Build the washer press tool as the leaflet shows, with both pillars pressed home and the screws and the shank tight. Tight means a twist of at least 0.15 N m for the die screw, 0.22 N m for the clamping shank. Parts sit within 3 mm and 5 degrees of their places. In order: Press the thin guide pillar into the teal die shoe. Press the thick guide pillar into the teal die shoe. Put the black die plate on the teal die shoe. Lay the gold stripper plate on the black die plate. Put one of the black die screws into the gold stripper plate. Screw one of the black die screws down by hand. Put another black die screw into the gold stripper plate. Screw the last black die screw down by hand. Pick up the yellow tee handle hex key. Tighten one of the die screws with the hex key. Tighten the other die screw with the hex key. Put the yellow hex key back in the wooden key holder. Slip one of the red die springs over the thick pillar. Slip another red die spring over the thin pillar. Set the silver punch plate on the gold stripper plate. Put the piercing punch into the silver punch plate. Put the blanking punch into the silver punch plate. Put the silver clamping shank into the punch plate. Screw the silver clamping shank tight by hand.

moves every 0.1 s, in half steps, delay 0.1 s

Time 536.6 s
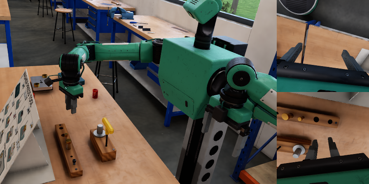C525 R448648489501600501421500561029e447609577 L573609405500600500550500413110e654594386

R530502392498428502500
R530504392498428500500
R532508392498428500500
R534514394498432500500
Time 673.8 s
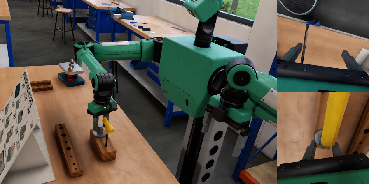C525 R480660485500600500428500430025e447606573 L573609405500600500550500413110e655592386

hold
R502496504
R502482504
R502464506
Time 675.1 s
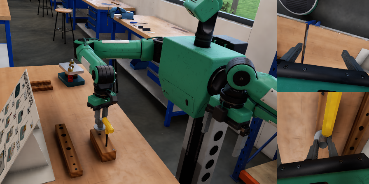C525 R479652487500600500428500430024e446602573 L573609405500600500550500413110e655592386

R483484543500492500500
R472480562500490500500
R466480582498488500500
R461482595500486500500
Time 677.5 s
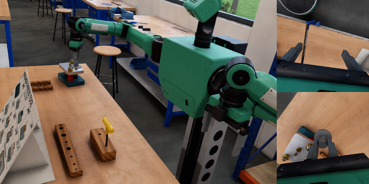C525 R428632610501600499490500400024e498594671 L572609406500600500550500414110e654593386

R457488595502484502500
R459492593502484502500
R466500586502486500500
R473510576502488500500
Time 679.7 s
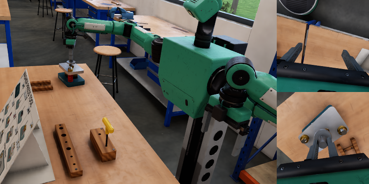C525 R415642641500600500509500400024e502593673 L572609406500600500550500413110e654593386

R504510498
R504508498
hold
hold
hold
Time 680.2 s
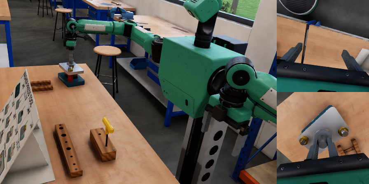C525 R415644641500600500509500400024e502593673 L572609406500600500550500413110e654593386

R504504500500546500500
R504504500500590500500
R504502500500606502500
R504502502500608502500
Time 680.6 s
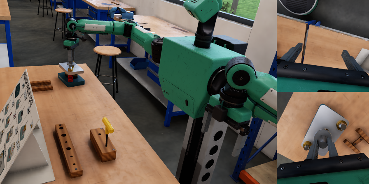C525 R415644641500600500456500410024e502593673 L572609406500600500550500413110e654593386

R504502500500608500500
R504500500502608500500
R504500500502610500500e498506500
R504500500500610500500
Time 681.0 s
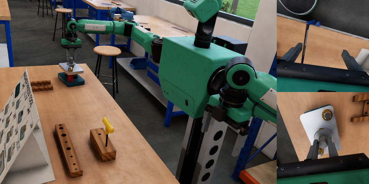C525 R415644641500600500402500481024e503593673 L572609406500600500550500413110e654593386

R506500502500608500500
R506500502500608500500
R506500502500608498500
R506500502500610498500
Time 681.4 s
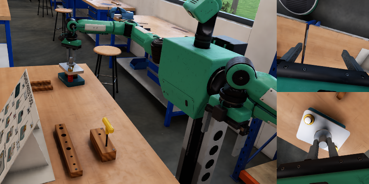C525 R415644641500600500419500558024e503592673 L572609406500600500550500413110e654593386

R506500502502610498500
R506500500502610498500
R506500502500608498500e496506500
R506500502500610498500e498508500
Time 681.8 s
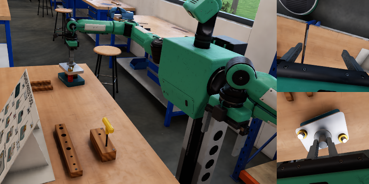C525 R415644641500600500487500599024e503592673 L572609406500600500550500413110e654593386

R506500502500610498500
R506500500500610498500
R506502500500608498500
R508502501500608498500
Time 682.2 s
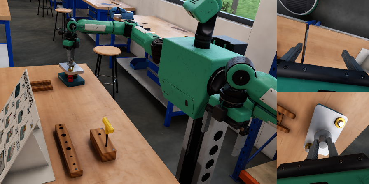C525 R415644641499600500556501583024e503592673 L572609406500600500550500413110e654593386

R508500501500608498500
R506500500500610498500
R506502500500608498500
R506502500500608498500e494506500
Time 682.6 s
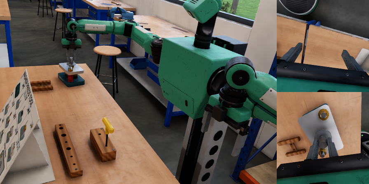C525 R415644641499600500600501505024e503592673 L572609406500600500550500413110e654593386

R506502500500608498500e496508500
R504502500500610498500
R504500500500610498500
R506500500500602498500
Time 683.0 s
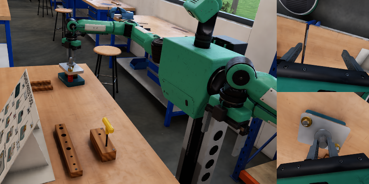C525 R415644641500600500578500438024e502593673 L572609406500600500550500413110e654593386

R506500500500562498500
R506500500500522498500
hold
hold
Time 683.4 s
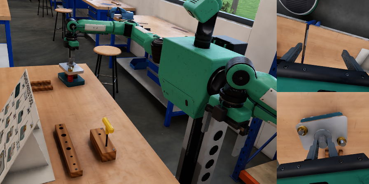C525 R415644641499600500558500419024e503592673 L572609406500600500550500413110e654593386

R504502500500500498515
R504502500500500498510
hold
hold
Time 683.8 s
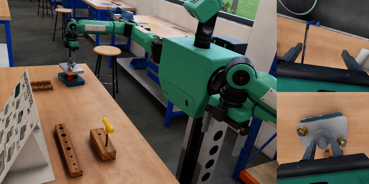C525 R415644641500600500558500418039e502592673 L572609406500600500550500413110e654593386

hold
hold
hold
hold
R502498500500492500500
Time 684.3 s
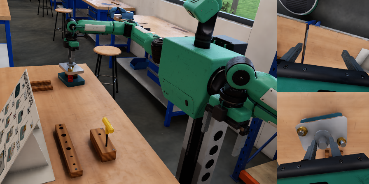C525 R415644641500600500558500419034e502592673 L572609406500600500550500413110e654593386

R502498500500456500500
R502498498500418500500
R502498500500402500500
R502500500498400500500
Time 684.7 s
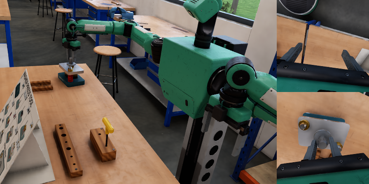C525 R415644641501600500591500458034e502592673 L572609406500600500550500413110e654593386

R502500502498398500500e500506502
R504500502500398502500e500506500
R502500500500398502500e500502500
R504500500500398500500e498500500
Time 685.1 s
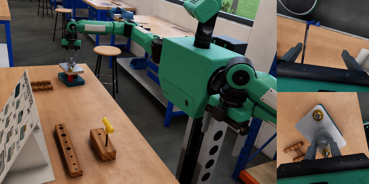C525 R415645641500600500590500543034e502593673 L572609406500600500550500413110e654593386

R504498500500398500500e498500500
R502498500500398500500
R502500500500398500500
R502500500500398500500
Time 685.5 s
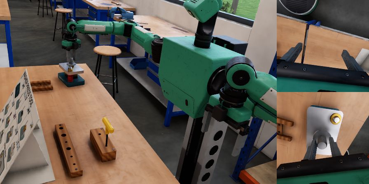C525 R415645641501600500534499594034e502593673 L572609406500600500550500413110e654593386

R502498500500398502500
R502498500500398502500
R504498500500398500500
R502498498500398500500
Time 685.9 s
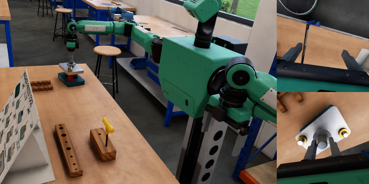C525 R415645641500600500467500594034e503592673 L572609406500600500550500413110e654593386

R502498498500398500500e498508502
R502500500500398500500
R502498500500398500500
R504500500500398500500
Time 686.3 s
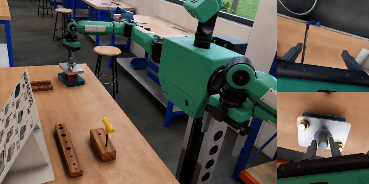C525 R415646641500600500410500544034e503593673 L572609406500600500550500413110e654593386

R504500500500398500500
R504498500500398500500
R502498500500400500500
R502500500500400500500
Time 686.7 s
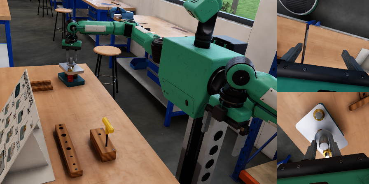C525 R415646641500600500405500468034e503592673 L572609406500600500550500413110e654593386

R502500500500398500500
R502498500500398500500e496508500
R502496500500398500500
R502498500500398500500
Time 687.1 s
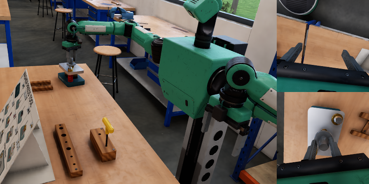C525 R415646641500600500464500407034e503593673 L572609406500600500550500413110e654593386

R502500502500398500500
R500500500500406500466
R500498500500442500500
R502498500500480500500
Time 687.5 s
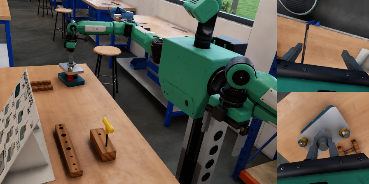C525 R415646641500600500518500402024e503593673 L572609406500600500550500413110e654593386

hold
hold
hold
R502498500500544500500
R502498500500586500500
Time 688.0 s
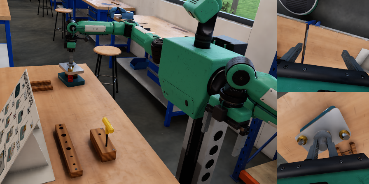C525 R415646641500600500496500400024e503592673 L572609406500600500550500413110e654593386

R502498500500600500500
R502498500500602500500
R502498502500602500500e498506500 Le498498500
R504498502500602500500
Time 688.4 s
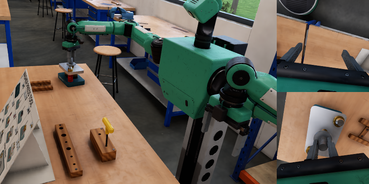C525 R415646641500600500434500425024e503593673 L572609406500600500550500413110e654593386

R504498502500602500500
R504498502500602498500
R504498502500602498500
R506498502500602500500
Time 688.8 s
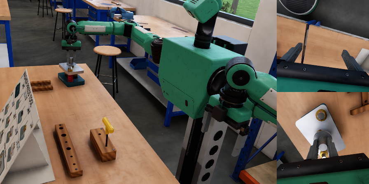C525 R415646641500600500400500492024e502592673 L572609406500600500550500414110e654593386

R506498502500602500500
R506498502500604498500
R506498502500604498500e496506500
R506498502500602498500e498508500
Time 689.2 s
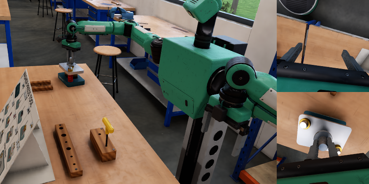C525 R415646641500600500431500572024e502592673 L572609406500600500550500413110e654593386

R506500502500602498500
R506500502500602500500
R508500501500602500500
R508500501500602498500
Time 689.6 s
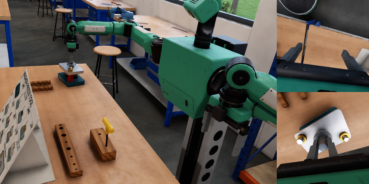C525 R414646641499600500502500600024e503592673 L572609406500600500550500413110e654593386

R508498501500602498500
R508498501500602498500
R508498501500600498500
R506498500500602498500e496506500
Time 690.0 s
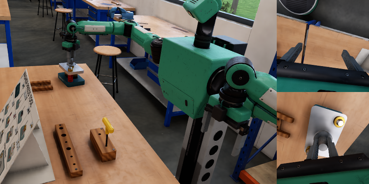C525 R414646641500600500564500577024e503592673 L572609406500600500550500413110e654593386

R506498498500602498500e496508500
R506498498500602498500
R506498498500602500500
R506498498500600500500
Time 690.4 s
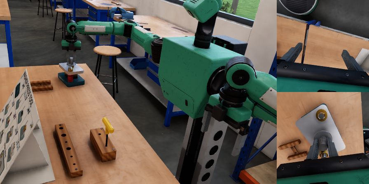C525 R415646641500600500600500509024e503593673 L572609406500600500550500413110e654593386

R506498498500602498500
R504498498500602498500
R504498498500600500500
R504500498500594500500
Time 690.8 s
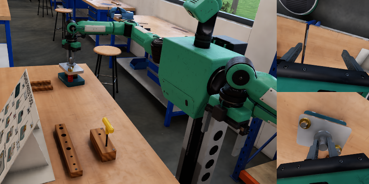C525 R415647641500600500577500437024e503592673 L572609406500600500550500413110e654593386

R504500498500560500500
hold
hold
hold
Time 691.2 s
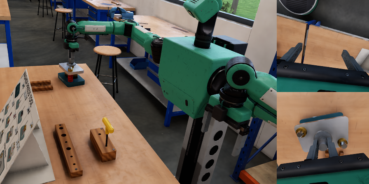C525 R415647641500600500558500418024e503592673 L572609406500600500550500413110e654593386

R504500498500500500515
R504500498500500500510
hold
hold
R502496500500476500500e496508500
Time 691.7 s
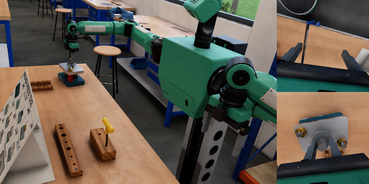C525 R415647641500600500558500418034e503592673 L572609406500600500550500413110e654593386

R502496500500434500500e496510500
R500496500500406500500
R502498502500398500500
R504498500500398500500
